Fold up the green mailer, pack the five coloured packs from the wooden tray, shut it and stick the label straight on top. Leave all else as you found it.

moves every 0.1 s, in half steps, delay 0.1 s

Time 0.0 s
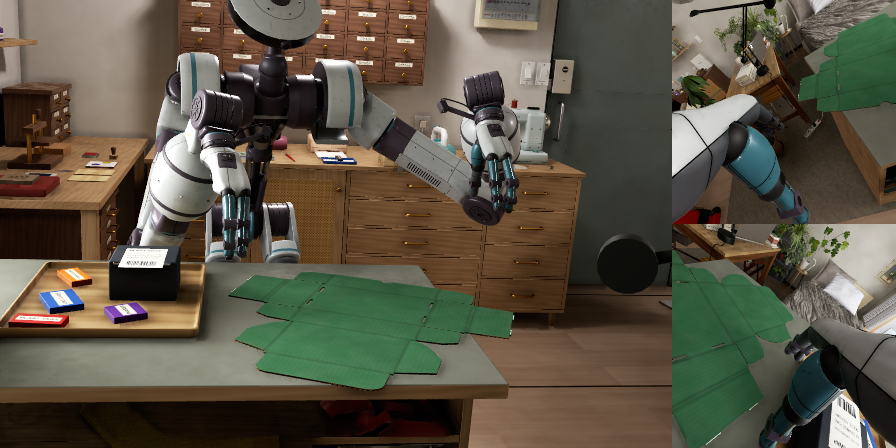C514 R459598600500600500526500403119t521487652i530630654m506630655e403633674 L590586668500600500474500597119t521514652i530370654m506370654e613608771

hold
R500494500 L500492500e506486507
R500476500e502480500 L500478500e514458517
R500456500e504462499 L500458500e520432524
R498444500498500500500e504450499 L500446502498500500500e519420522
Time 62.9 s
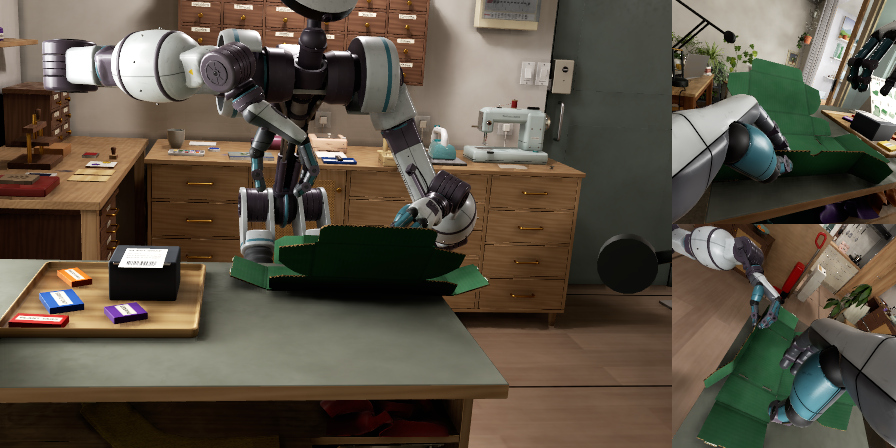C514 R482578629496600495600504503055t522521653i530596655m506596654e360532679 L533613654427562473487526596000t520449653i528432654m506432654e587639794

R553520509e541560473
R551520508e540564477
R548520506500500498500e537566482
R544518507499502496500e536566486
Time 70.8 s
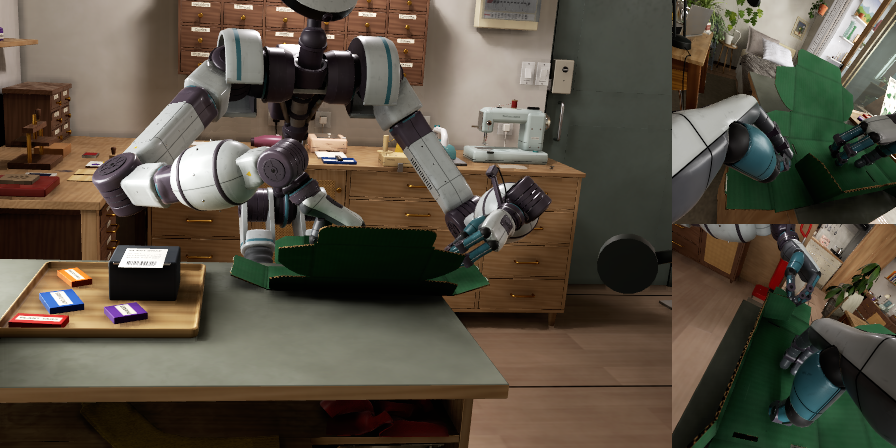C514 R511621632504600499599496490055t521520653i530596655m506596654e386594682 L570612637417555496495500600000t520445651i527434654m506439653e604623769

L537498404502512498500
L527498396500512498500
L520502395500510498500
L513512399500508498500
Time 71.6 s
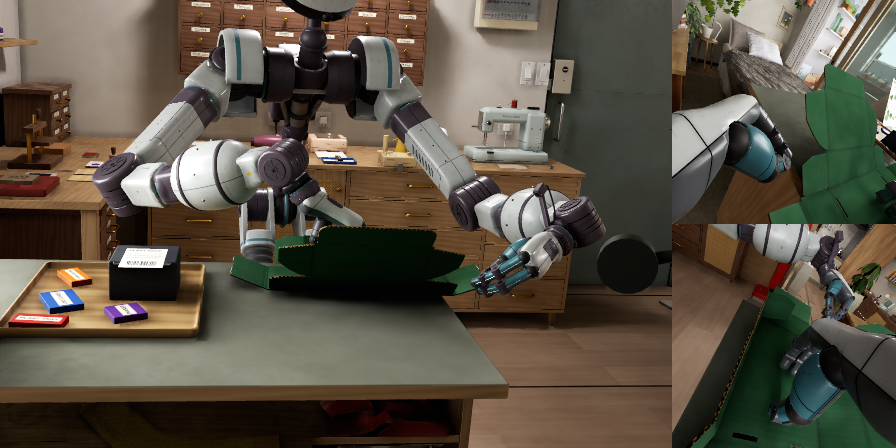C514 R511621631504600499599496490055t522520653i530596655m506596654e386593682 L577616601417555507508500600000t520445651i527434654m506439653e595603730

L434514498
L443500531500494498500
R498518500 L461488555500490500500
Rt499493500 L472482567500488500500
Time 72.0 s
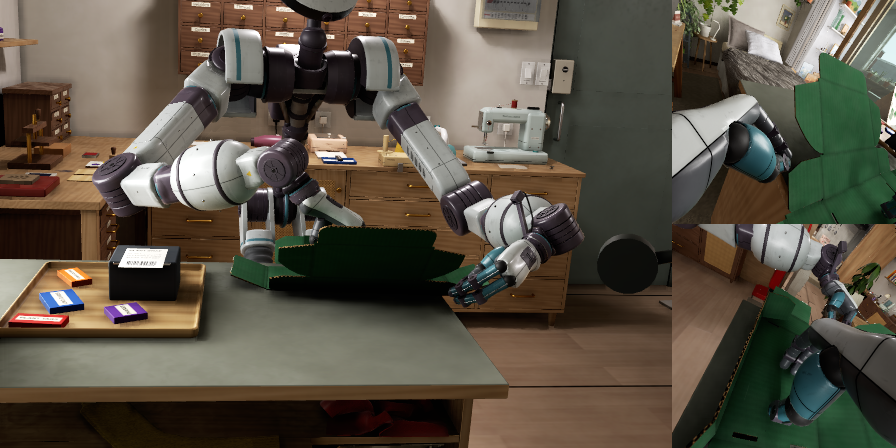C514 R511620631504600500599496490055t522520654i530596655m506596654e386593682 L566617602417556504505500600000t520445651i527434654m506439653e594611737

L465482567500488502500
Rt499499500 L446486555500486502500
Rt499501500 L435484541500488502500
Rt499502500 L429490523500492502500
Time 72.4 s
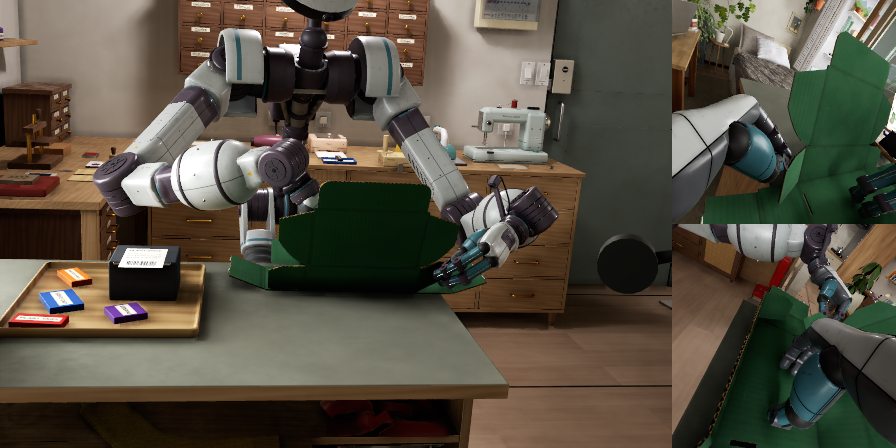C514 R511621632504600500599496490060t522515653i530596655m506596654e386593682 L558613614417556496495500600000t520445651i527434654m506439653e595621751

L428500509
Rt499504500 L438506499
Rt500505500 L460508494
Rt500506501 L500502498
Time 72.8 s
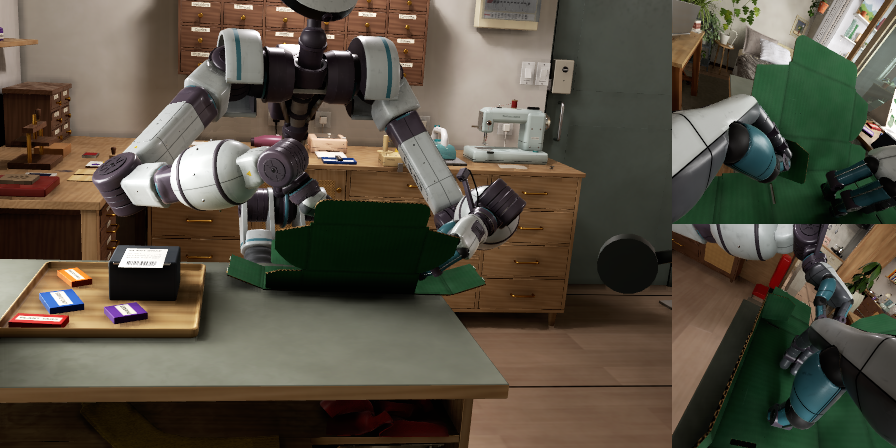C514 R511621632503600500599497489060t521515653i530596655m506596654e386593682 L545612617417556494493500600000t520445651i527434654m506439653e591624752

Rt500506501 L537498508
Rt500507500 L572496521
L586496531
Rt500508500 L594496537498504498500
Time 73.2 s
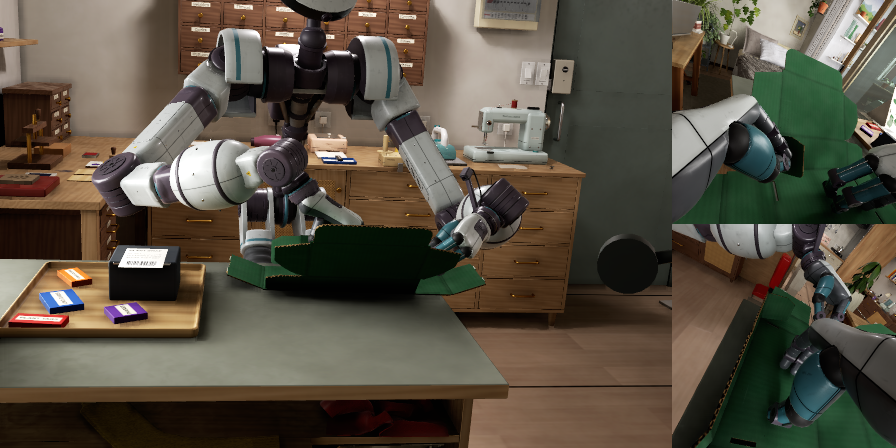C514 R511621632503600500599497489059t521516654i530596655m506596654e386593682 L554611620417556494493500600000t520445651i527434654m506439653e596623757

L590494538495508497500
Rt500509500 L572496532490516494500
Rt500510499 L551498520483522489500
L531498510479528488500
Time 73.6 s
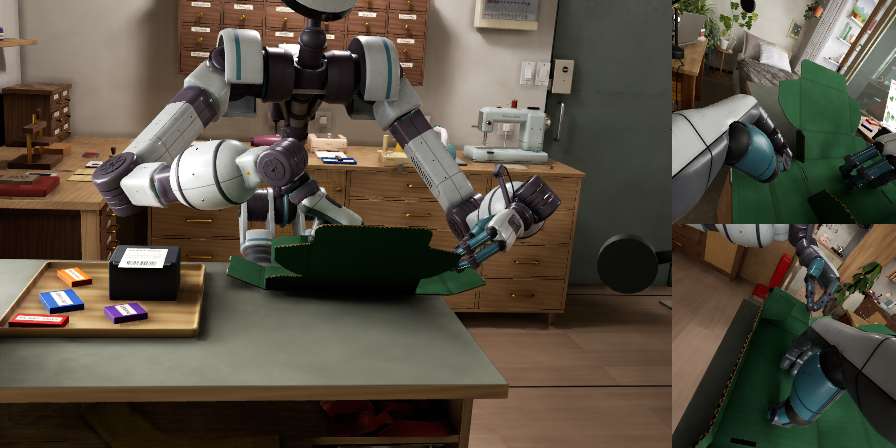C514 R511621632503600499599497490059t521517654i530596655m506596654e386593682 L570610627419558497501506600000t520445651i527434654m506439653e603620761

Rt500511499 L519498504479530488500
Rt500511499 L513498501479530488500
Rt500512499 L511498502479528486500
L513498501479528486500
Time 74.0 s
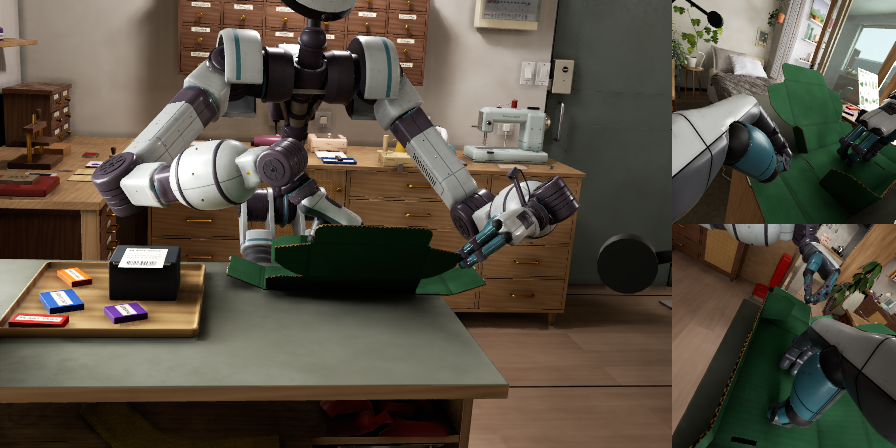C514 R511621632503600500599497489058t521518654i530596655m506596654e386593682 L574609629424565503522521595000t520445651i527434654m506439653e604616756

Rt500512499 L513498503479528488500
Rt500511499 L513498503479528488500
L513498501479528488500
L513498501479528486500
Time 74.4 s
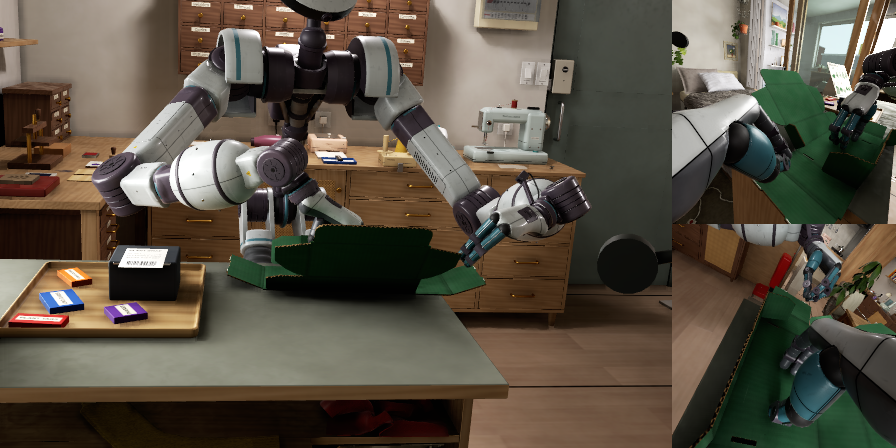C514 R511621632503600500599497489056t521519653i530596655m506596654e386593682 L577609631432573506542533585000t520445651i527434654m506439653e605612751

L511498502479530486500
L513500503479530486500
L513498503479528488500
Rt501511498 L513498503479528488500
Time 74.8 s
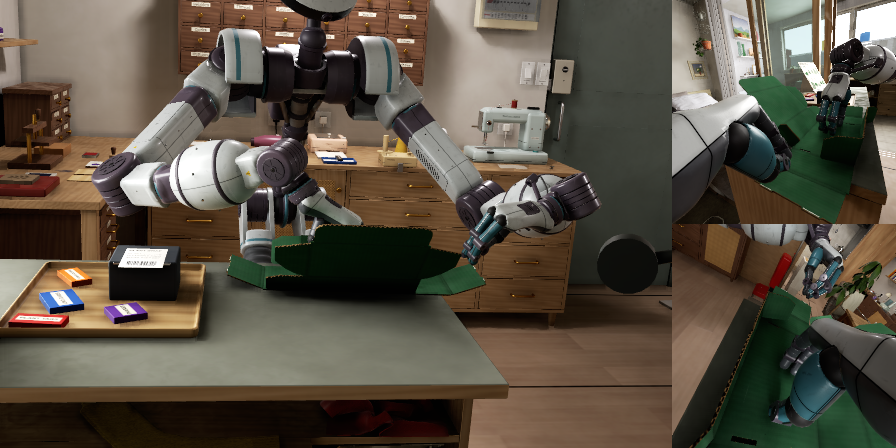C514 R511621632503600500599497489056t521520653i530596655m506596654e386593682 L579608632440580507561540568000t520445651i527434654m506439653e606608746

L513498503479528486500
Rt501510499 L511498504479528486500
L511498506481528488500
Rt500507500 L511498506481530488500
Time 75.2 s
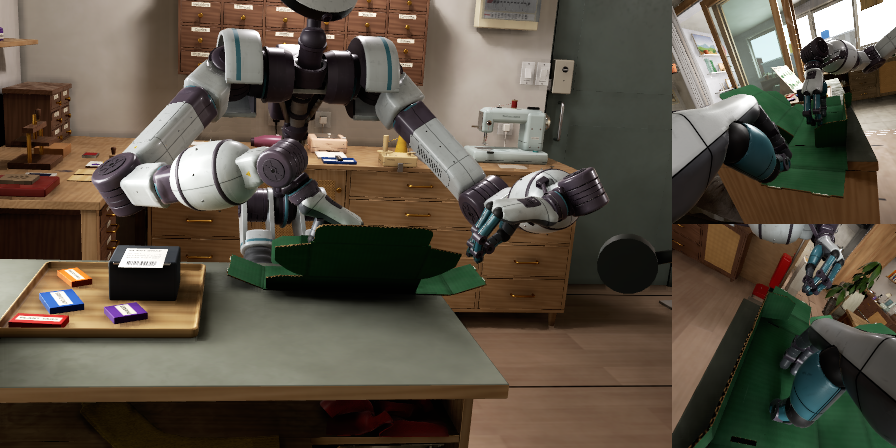C514 R511621631503600500599497490052t521523652i530596655m506596654e386593682 L582608633449586504576543548000t520445651i527434654m506439653e607604742

L513498503479528486500
Rt500506500 L511498504479528486500
Rt500505500 L511500504481526488500
L509500502488518492500
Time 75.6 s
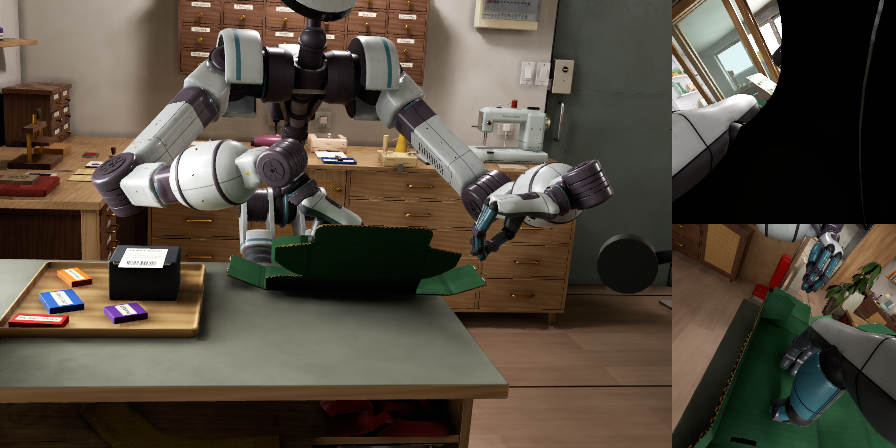C514 R511621632503600500599496490052t521523653i530596655m506596654e386593682 L584607634458591500588541524000t520445651i527434654m506439653e608599739

Rt501504500
hold
Rt501503500
L501502496500500500500
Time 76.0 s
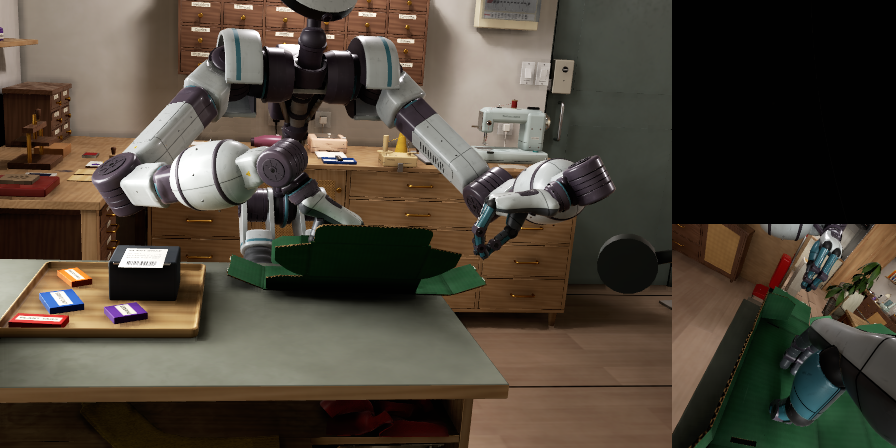C514 R511621631504600499599496490053t521523653i530596655m506596654e386593682 L585607634460591499590540518000t520445651i527434654m506439653e608599738

Rt500502500 L502502498495506497500
L504502501493510495500e515484501
L506500501493510495500e522480506
Rt500501501 L506500501493508497500
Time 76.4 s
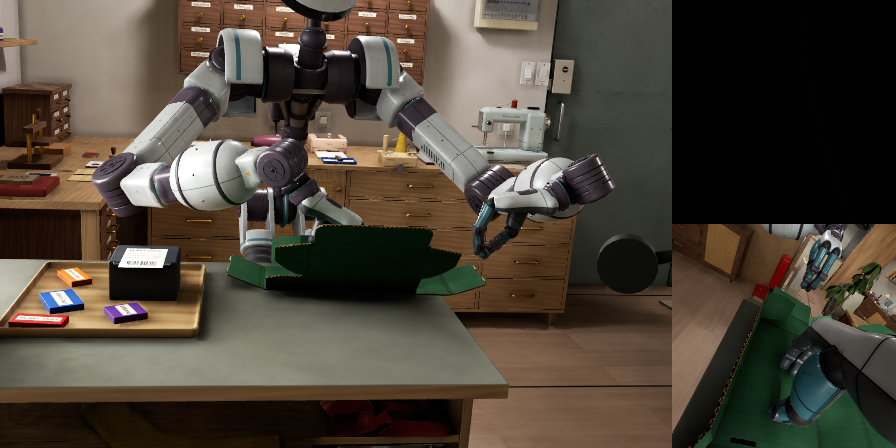C514 R511621631504600500599496490053t521522653i530596655m506596654e386593682 L586607635462592497592538512000t520445651i527434654m506439653e610596738

Le509492502
Rt501501501
Rt501500500
hold
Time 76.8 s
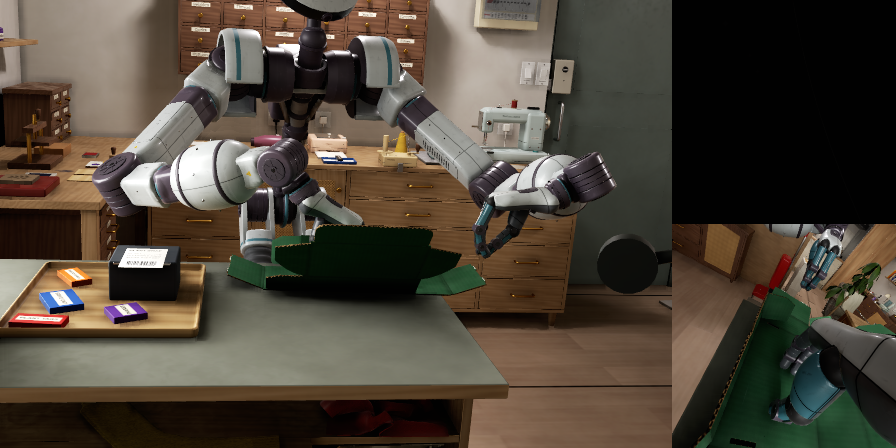C514 R511621631504600499599496490053t521522654i530596655m506596654e386593682 L586607635462593496592538509000t520445651i527434654m506439653e611595739

Lt506472486m501508496
R500520500t501499500 Lt504484492i502513493m500500498
L502506498t502508500i503493499m500486501
R500520500 L502520500499500504500t502524502i501481501m499480502
L502536500500500510500t501527503i501484501m500476503
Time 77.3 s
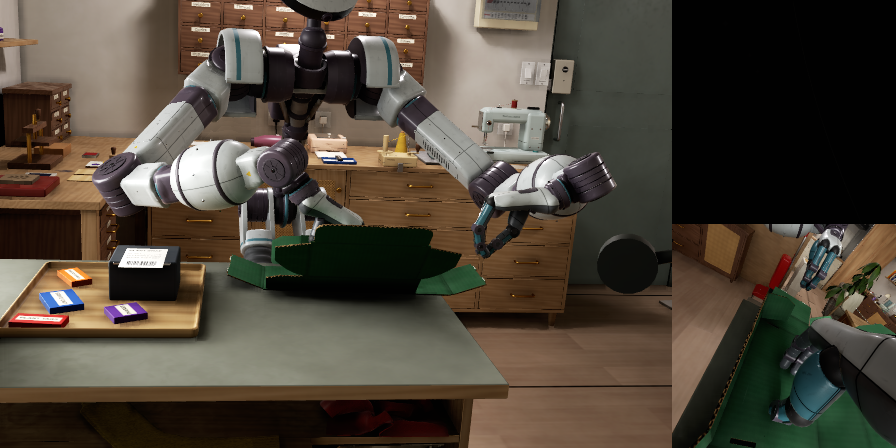C514 R511621631504600499599496490054t521522653i530596655m506596654e386593682 L586607635462592496592538509000t520447650i529431653m506432653e611596739

Rt501498501 L500550500499500516500i501484501m500484501
L500554500499500516500
R500520500 L496550501497500517500
L490540500499500516500
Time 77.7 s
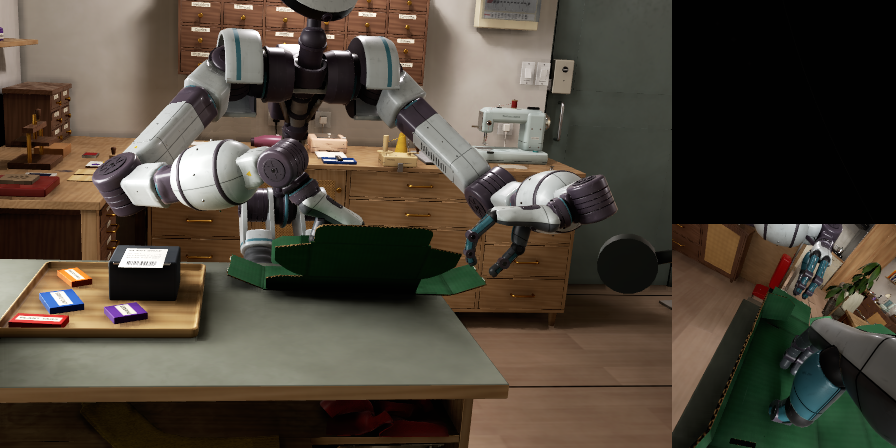C514 R511621631504600499599496490054t521521653i530596655m506596654e386593682 L586616635452588495587548509039t521472653i530413654m506412655e608601740

L477522499499502513500
Rt501498501 L469500497499504506500
L465490497499504504500
Rt500497501 L471492496501504504500
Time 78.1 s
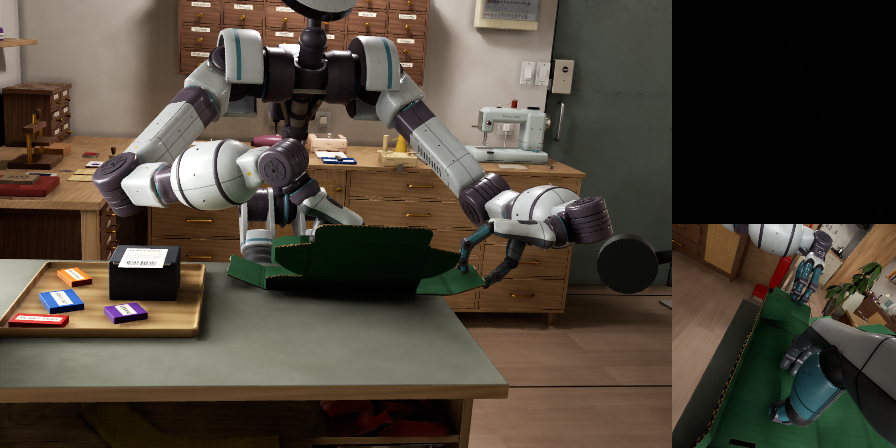C514 R511621631503600499599496490054t521521653i530596655m506596654e386593682 L581619635446584495583555507040t521473653i530412654m506412655e605604740

L483498497
hold
hold
hold
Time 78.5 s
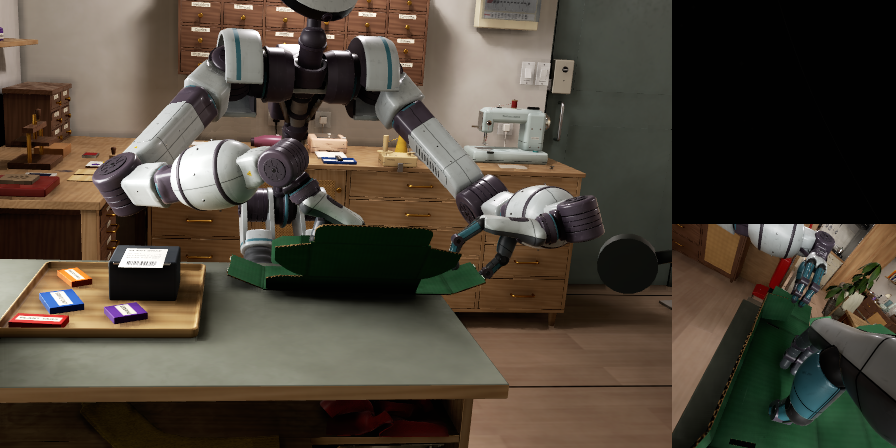C514 R511621631503600499599496490054t521521654i530596655m506596654e386593682 L578618636444583496583556506040t521473653i530412654m506412655e604604740

Rt501496500 Lt500497500i500501500m500502500
Lt500493500i500504500m500505500
hold
Lt500494500i500504500m500505500
Lt500501500i500504500m500505500
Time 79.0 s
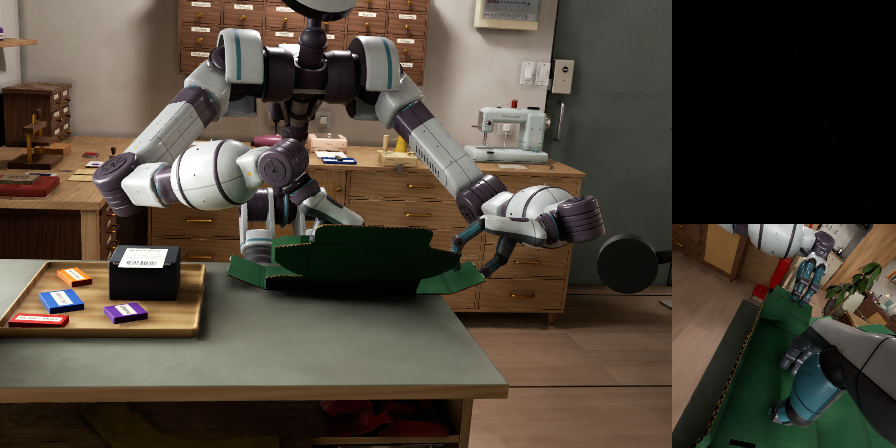C514 R511621631504600499599496490055t521521653i530596655m506596654e386593682 L578618636444583496583556506030t521467653i530416654m506417655e604604740

Lt500502500i500504500m500505500
Li500504500m500505500
Li500504500m500505500
Li500504500m500505500
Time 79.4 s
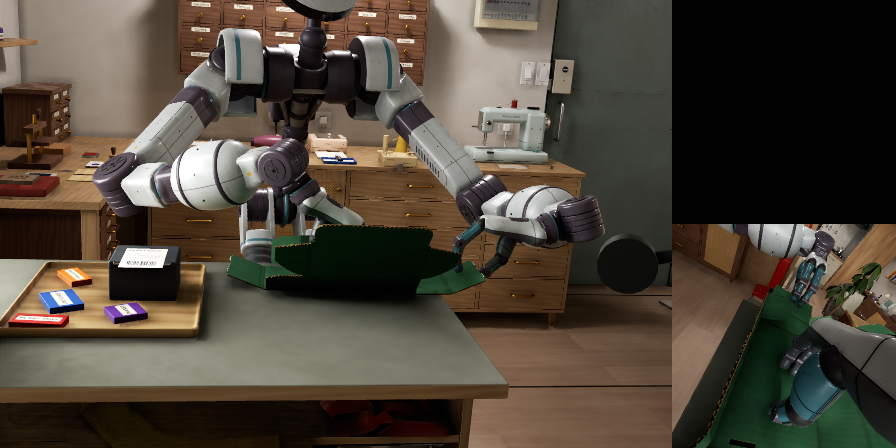C514 R511621631504600499599496490055t521521653i530596655m506596654e386593682 L578618636444583496583556506026t521468653i530421654m506423655e604604740

Rt501496500 Li500504500m500505500
Li500504500m500505500
Rt501495501 Li500504500m500505500
Li500504500m500505500
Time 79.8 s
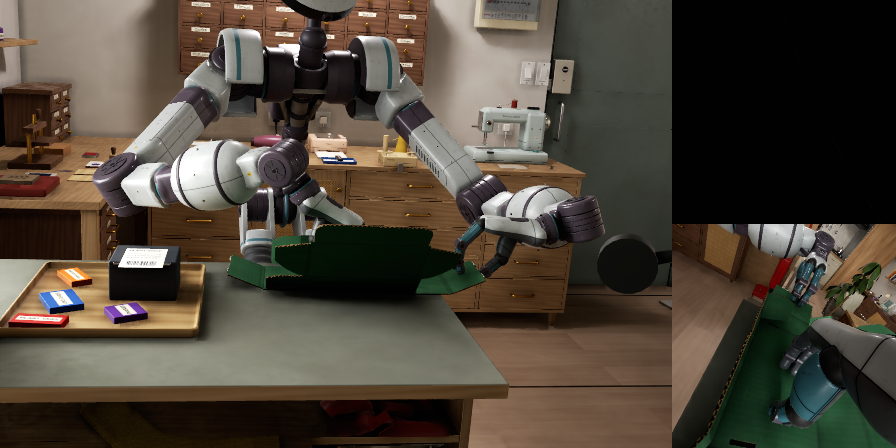C514 R511621631504600499599496490055t521520653i530596655m506596654e386593682 L578618636444583496583556506021t521469653i530425654m506429655e604604740

R498520500 Li500504500m500505500
Li500504500m500505500
Li500505500
Li500505500
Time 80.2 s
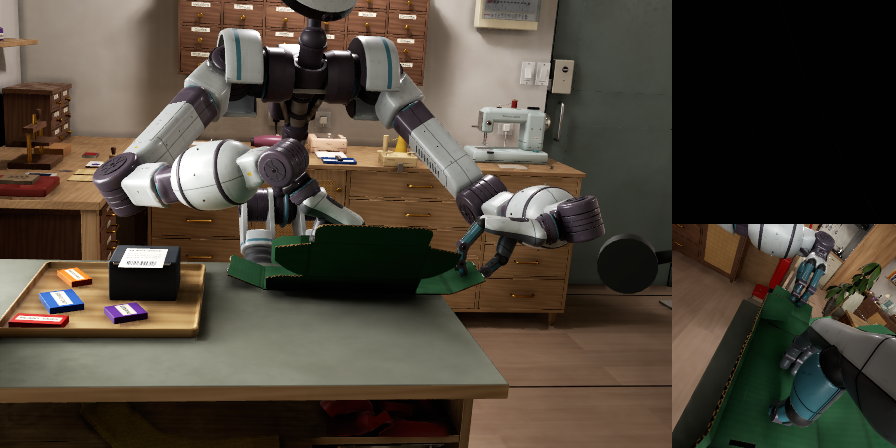C514 R511621631504600499599496490055t521520653i530596655m506596654e386593682 L578618636444583496583556506015t521469653i530430655m506435655e604604740

Li500505500
Lt500492499i500502499m500502499
Lt501481496i499508496m500505497
Lt503469491i499515493m500510495
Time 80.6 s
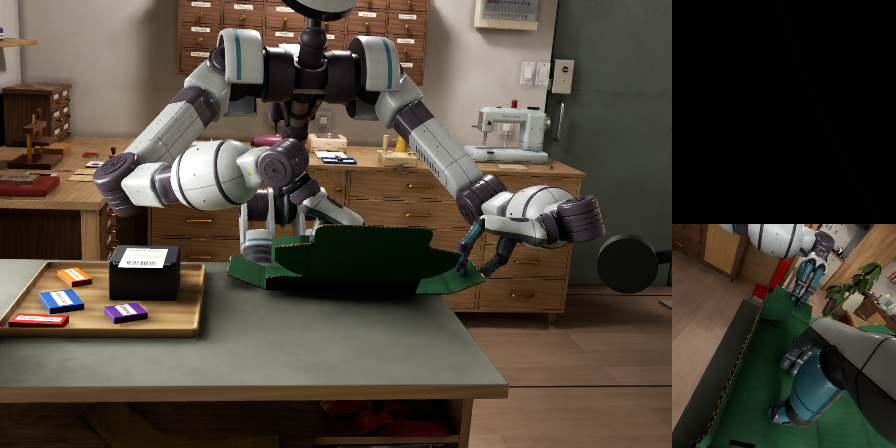C514 R511621631504600499599496490055t521520653i530596655m506596654e386593682 L578618636444583496583556506006t521463653i530436653m506436654e604604740

Lt504466487i499519491m501513493
L502502498t504472489m501515492
Lt503472489i499519491m502517492
Rt501494501 L503504497
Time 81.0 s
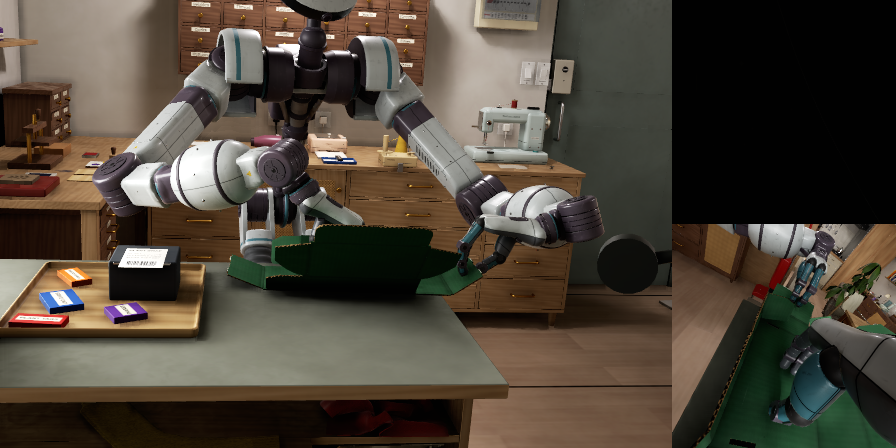C514 R511621631504600499599496490054t521521653i530596655m506596654e386593682 L577617636444583496582557505000t521457652i530438653m502436654e604604740

hold
hold
L499504496503500493500
L495498495503498487500
L485492495503498477500
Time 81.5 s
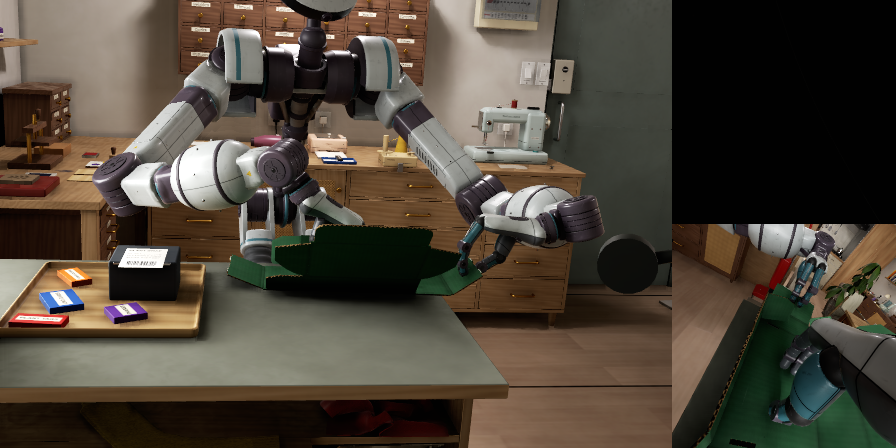C514 R511621632504600499599496490055t521521653i530596655m506596654e386593682 L577617635445583496583555505000t522458652i530439653m503438655e604604739

L478486494503498469500
Rt501494500 L472484494505500464500
L468486493504500462500
L464488493504498460500
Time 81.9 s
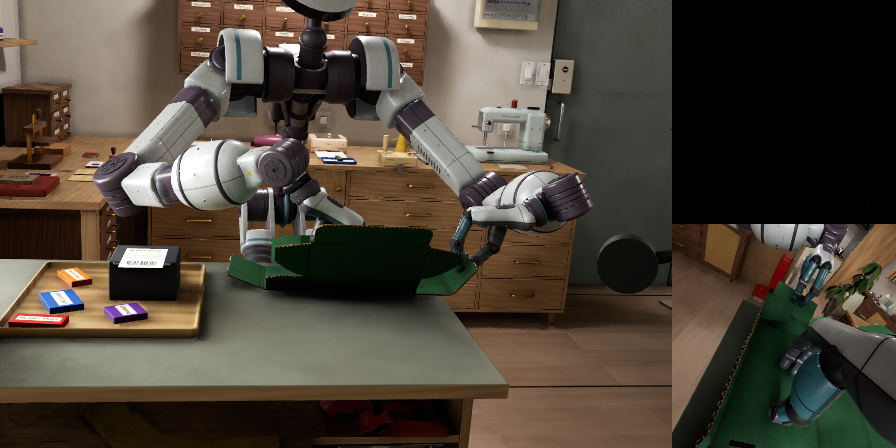C514 R512621632504600499599496490055t521520653i530596655m506596654e387593682 L573614635464593498593536506000t522458652i530440652m503439654e606601739

L464492495504498460500
Rt502495501 L464494495504500462500t502471488m504514491
L464494493504500462500e506472478
L462484494503500465500
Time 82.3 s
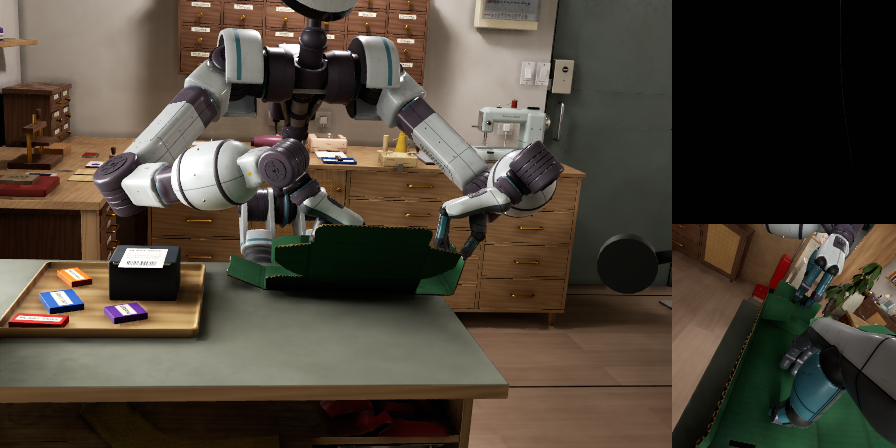C514 R512621631504600499599496490055t521520653i530596655m506596654e386593682 L567612635491600500599509507000t522457652i530439653m505439654e607596735

L462472494502500469500t502473489
L458460493501500477500e495466468
L454452494501500485500e506452470
L445452491502500491500e500456469
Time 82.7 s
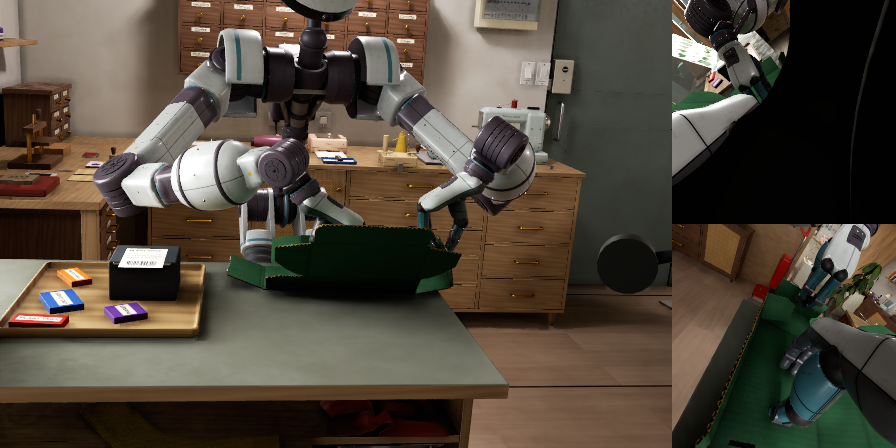C514 R512621631504600499599496490055t521520653i530596655m506596654e387593682 L560606634512599501599488507000t522456651i531439653m506439654e608588729

L441460490501500494500
L435474492500500492500
L439482493500500492500t501474490i498519490
L472494496502500500500
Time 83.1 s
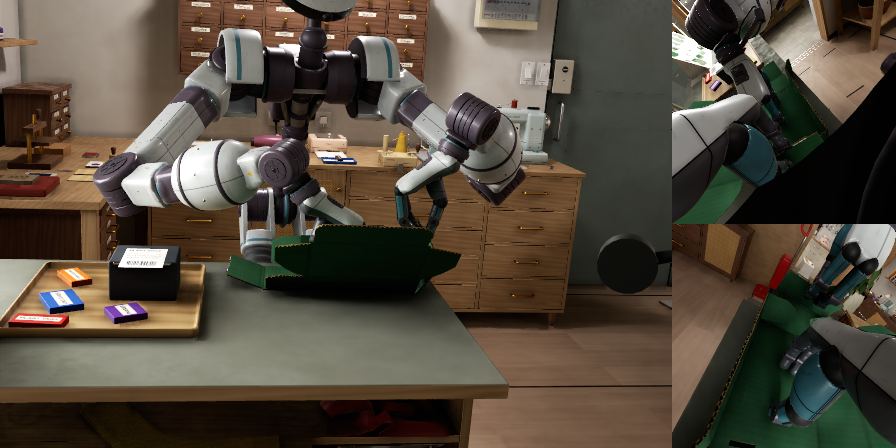C514 R512621631504600499599496490055t521520653i530596655m506596654e387593682 L549598633519598501598481507000t522455651i531438653m506439655e604583722

Rt502495501 L512506499500500508500
L549514502499500516500
L566520502499500523500t501475491m501516490
Rt501495501 L562520501499500523500
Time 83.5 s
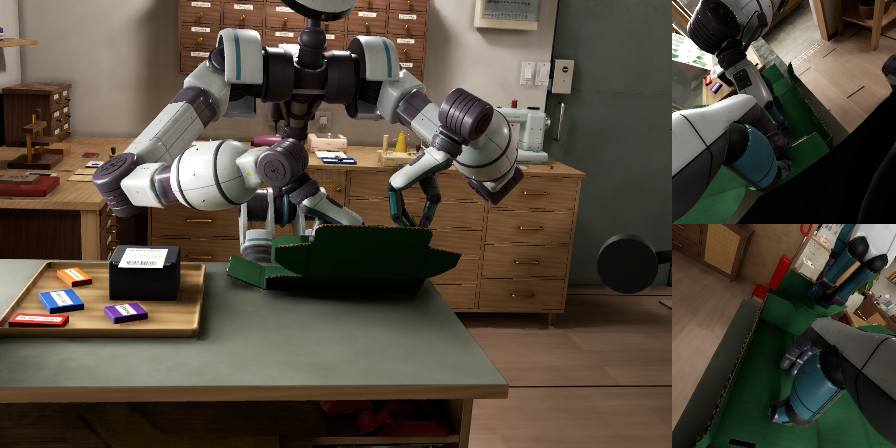C514 R511621631504600499599496490055t521520653i530596655m506596654e386593682 L552598634514599501599486507000t522455651i530438653m506438655e607585726

L545518499499500516500
L522512499500500508500
hold
hold
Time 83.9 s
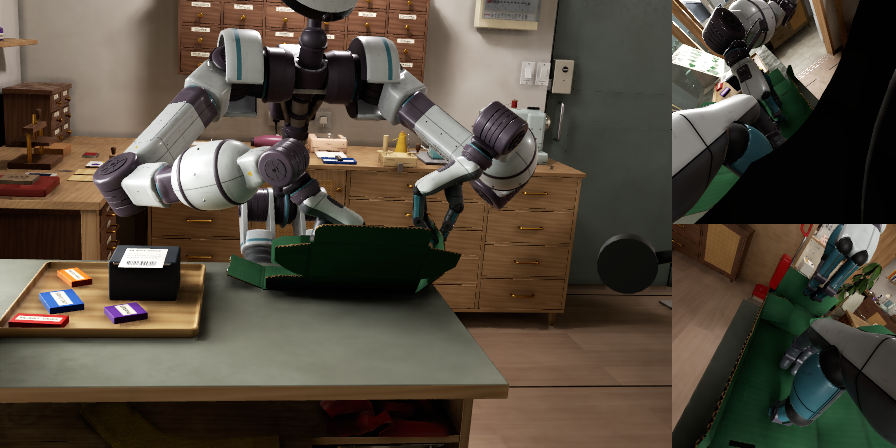C514 R511621631504600499599496490055t521520654i530596655m506596654e386593682 L559600634504600500600496507000t522456652i530439653m507439654e609587730

hold
hold
L501504496
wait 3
Rt501495500 Lt501487496i499510496m500508496
Lt499500500i500501500m500501500
Lt500501500i500499500m500499500
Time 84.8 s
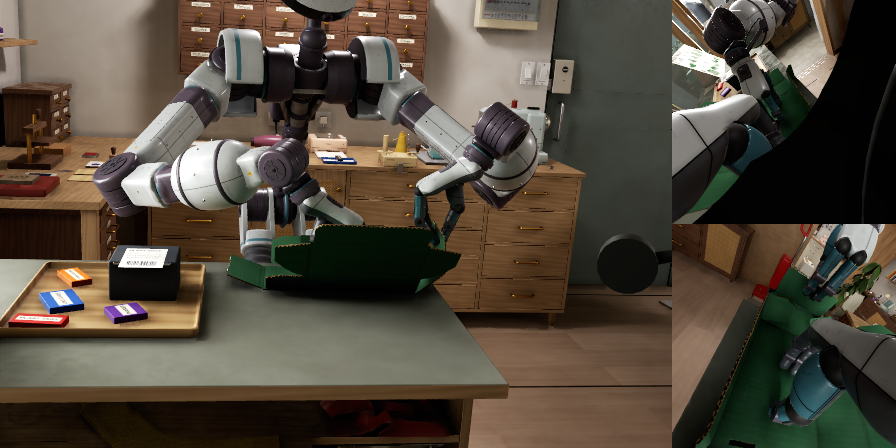C514 R511621631504600499599496490055t521520653i530596655m506596654e386593682 L560600634504600500600496507000t522456652i529439653m508438655e609587730

hold
Rt502495500 Lt500500499i500499499m500499499
Li500499500m500499500
Lt500504500i500494500m500494500
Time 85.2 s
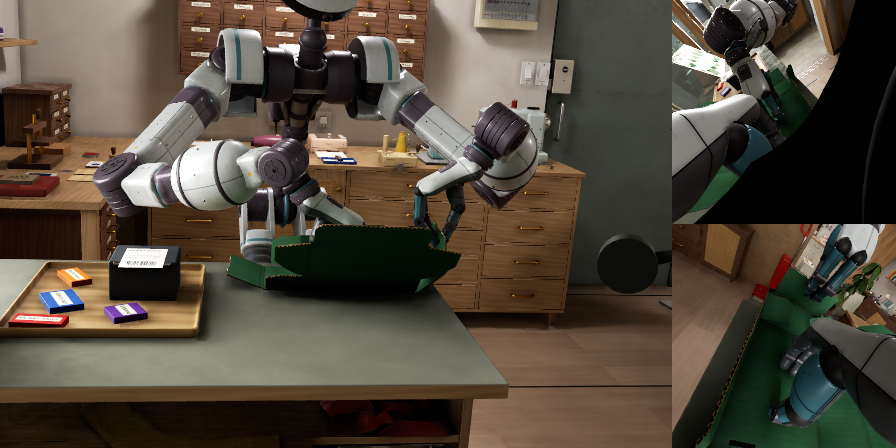C514 R511621631504600499599496490055t521520653i530596655m506596654e386593682 L560600634504600500600496507001t522459652i529437653m508437655e609587730

Lt499509501i500486501m500488500
Rt501496501 Lt499515501i500483501m499482500
Lt499518501i500483502m499485500
Lt500519500i500486501m499485500
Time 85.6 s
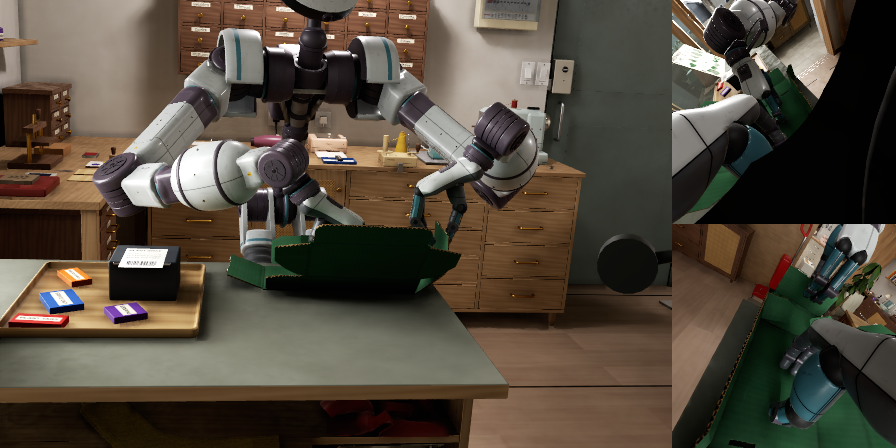C514 R511621631504600499599496490055t521520652i530596655m506596654e386593682 L560600634504600500600496507027t521470653i529422654m507423655e609587730

Rt502497501 Lt500512500i500488500m499487500
Lt501507500i500489500m499488500
Lt500502501
Lm500496500
